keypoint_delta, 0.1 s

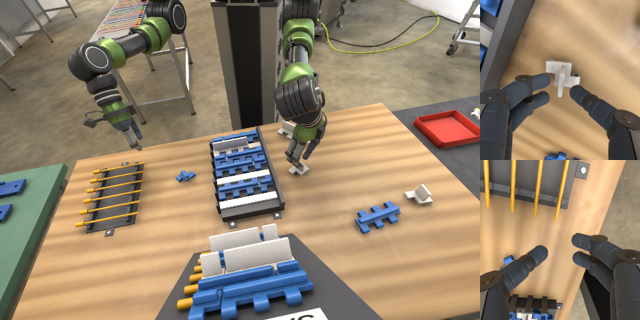R -367 454 478, -4 100 8, -45 -9 89, 27, tips 0 -22 145, 12 21 146, -12 21 146. L 131 510 416, -7 99 -7, 80 10 60, 22, tips 0 20 146, 12 -19 147, -12 -19 147. Base. Camera 576, -8 77 64, 100 10 0

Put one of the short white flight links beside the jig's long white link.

R500500500498500504502500496t500500500i500499499m500499499 L499516498493499500507501509t500495500i500505500m500506500 B500500500
